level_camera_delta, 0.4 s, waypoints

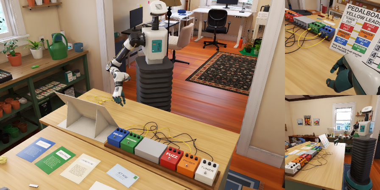R -152 971 1638, 34 93 -14, -39 0 -92, 10, tips 16 29 125, 15 64 126, 7 44 74, -10 40 66, -21 39 60. Base. Camera 1051, 0 48 88, 100 0 0

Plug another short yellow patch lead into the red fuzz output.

R500500501500500500501t500500500i499500500m500500500r500500500l500500500 B454445464
